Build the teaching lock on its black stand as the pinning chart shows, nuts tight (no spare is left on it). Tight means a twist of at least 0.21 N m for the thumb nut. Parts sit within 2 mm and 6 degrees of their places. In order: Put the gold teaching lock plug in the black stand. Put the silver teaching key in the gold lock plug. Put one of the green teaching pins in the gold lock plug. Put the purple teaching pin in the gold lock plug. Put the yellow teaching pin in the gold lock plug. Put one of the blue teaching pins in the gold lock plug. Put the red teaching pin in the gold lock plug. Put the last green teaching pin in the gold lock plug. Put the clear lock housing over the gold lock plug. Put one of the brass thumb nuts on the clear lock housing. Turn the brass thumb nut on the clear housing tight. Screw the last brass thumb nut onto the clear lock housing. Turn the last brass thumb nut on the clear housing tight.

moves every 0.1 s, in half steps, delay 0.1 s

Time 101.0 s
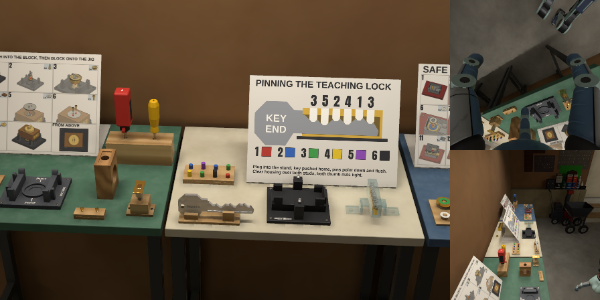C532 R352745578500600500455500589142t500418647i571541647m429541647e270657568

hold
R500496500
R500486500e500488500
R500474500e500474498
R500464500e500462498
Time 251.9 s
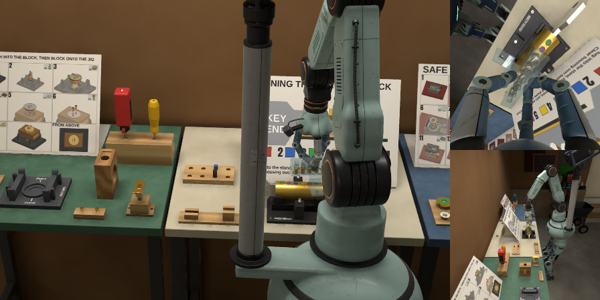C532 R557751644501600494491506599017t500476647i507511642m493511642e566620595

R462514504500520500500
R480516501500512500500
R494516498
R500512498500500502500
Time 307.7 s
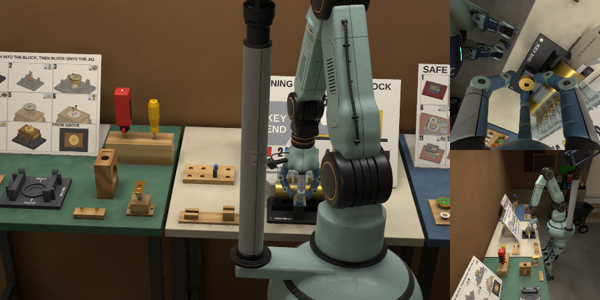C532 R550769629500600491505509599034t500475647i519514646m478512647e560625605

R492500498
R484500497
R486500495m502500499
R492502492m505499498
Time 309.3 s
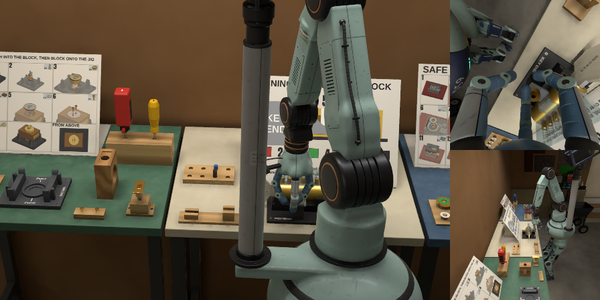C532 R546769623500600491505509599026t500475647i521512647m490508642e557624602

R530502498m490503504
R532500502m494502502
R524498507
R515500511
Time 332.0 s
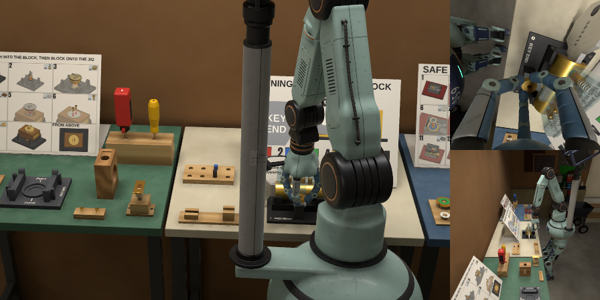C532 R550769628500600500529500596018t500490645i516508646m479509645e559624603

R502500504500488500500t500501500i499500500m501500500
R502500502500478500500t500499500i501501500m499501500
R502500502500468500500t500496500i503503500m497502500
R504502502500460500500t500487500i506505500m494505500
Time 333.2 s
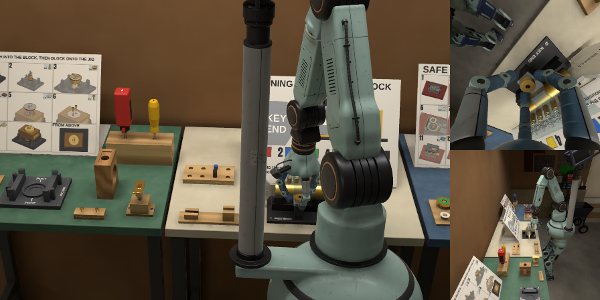C532 R550770628500600500484500599036t500474646i522513647m477513646e559624603

hold
Rt500505500i496497500m504498500
Rm500501500
Rt500505500i495497500
Rt500505500i495497500m499501500
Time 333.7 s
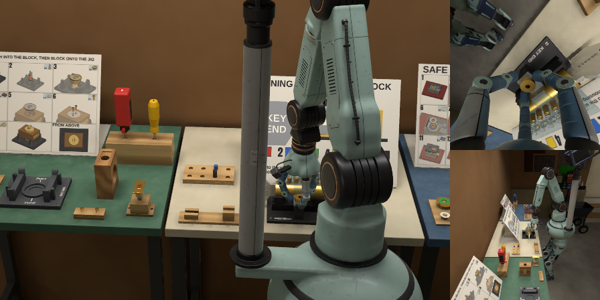C532 R551770628500600500484500599031t500478646i519511647m477513647e559624603

Rt500505500i495498500
Rt500505500i499500500
Rt500505500
Rt500505500
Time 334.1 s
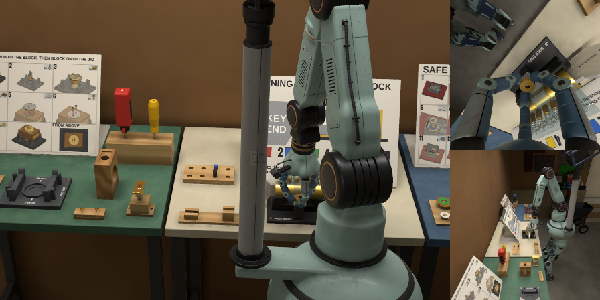C532 R550770628500600500484500599026t500484647i517510647m477513647e559624603

Rt500505500
Rt500505500
Rt500504498i492496497m507496498
Rt500514491i478487487m521488490
Rt500524483i467481475m532481479
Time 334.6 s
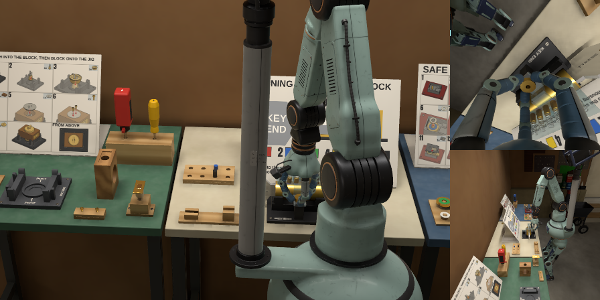C532 R550770628500600500484500599022t500489647i517510647m478513647e559624603

Rt500522485i470483478m529483481
Rt500523484i470489479m533481477
R500498504500502500500t500527480i469494478m538478470
R500498504500508500500t500528479i467494476m539477468
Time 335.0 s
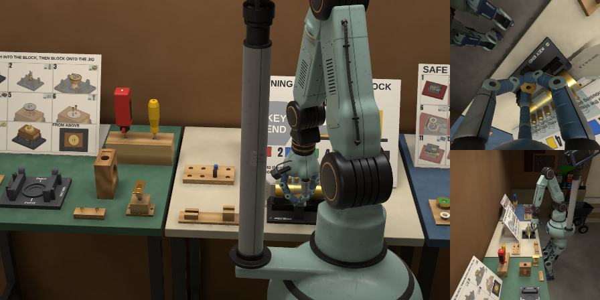C532 R550770628500600500484500599014t500491645i512499643m479512646e559624603

R500498504500516500500i467495476m538476468
R498498504500522500500
R498498504500526502500i466496476m537474468
R498498504500528502500t500526480i466497477m535473470
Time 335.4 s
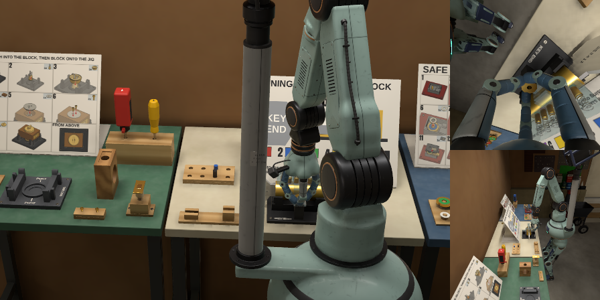C532 R550770628501600500497500600013t500493644i511498642m480515645e559625603

R498498504500528500500i466498477m534471469
R496498504502528500500i466500477m533470469
R496498504502528502500i466501478m533468468
R496498504500526502500i466502479m532467469
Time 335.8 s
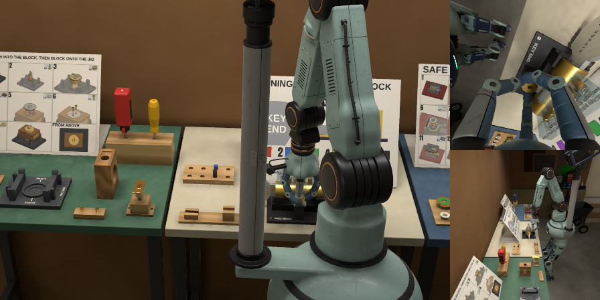C532 R550770628501600500517500598013t500493644i511497642m482517645e559625603

R496498504500522500500i468505481m531465469
R496496504500516500500i469507482m530463468
R495496510502510502500t500524482i470491474m534483473
Rt500523483i470489474m524494483
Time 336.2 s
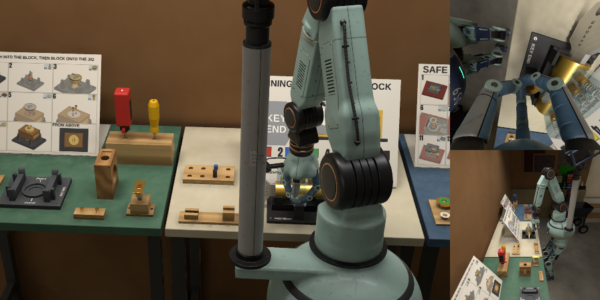C532 R549770627501600500531500595000t500497642i507498641m492497638e559625603

hold
Rt500490505i501508506m495511509
Rm496510508
Rt500491504i500507505
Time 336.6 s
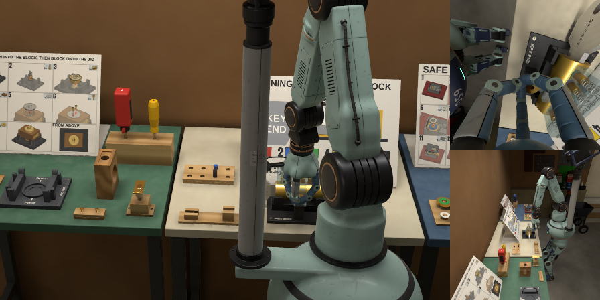C532 R549770627500600500532500595000t500494644i508497643m492496640e559624603

Ri496505502m500510506
Ri495504501m501510505
R502504508i495504501m501509505
Rm502509504
Rm503509504
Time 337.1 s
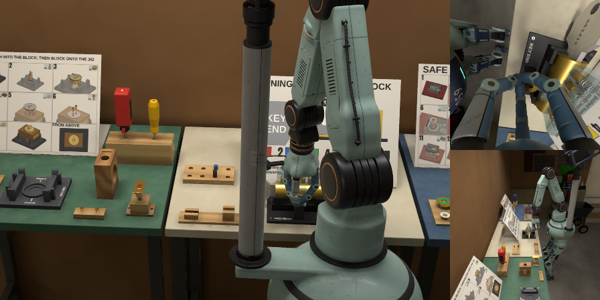C532 R550769627500600500532500595006t500487647i509497647m492494643e559624602

Rm504508504
hold
Rt500515492i479496488m516501492
Rt500528483i465488472m529494477
Rt500529481i464487469m530491473
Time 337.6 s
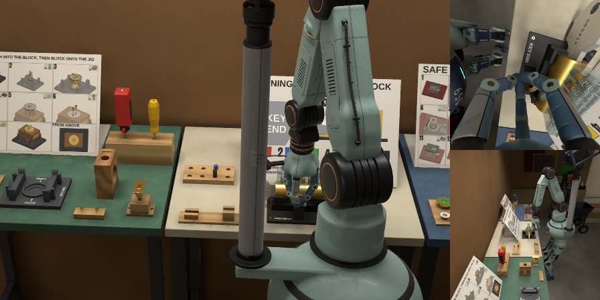C532 R550769627500600500532500595005t500487647i508496647m493493644e559624602

R502502508500496500500t500516490i478494483m519497486
R502500508500490500500t500497497i502508497m498509499
R504498508500484500500t500487500i515516501m484517504
R506496508502478500500t500487501i516516502m483518505
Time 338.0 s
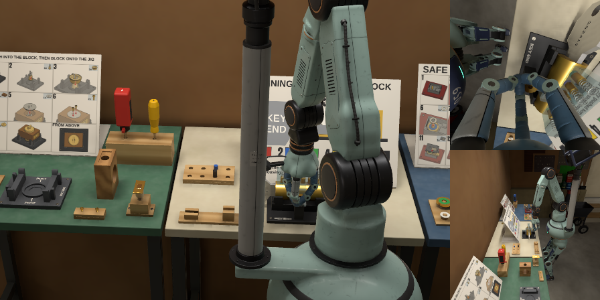C532 R549769627500600500529500596004t500488646i506496644m494493642e559624603

R506498508504474502500t500490502i515516503m483519507
R506502508504474502500i511512502m486518506
R504504506504474500500i504506501m491515504
R504504502504474498500i499501500m499506501
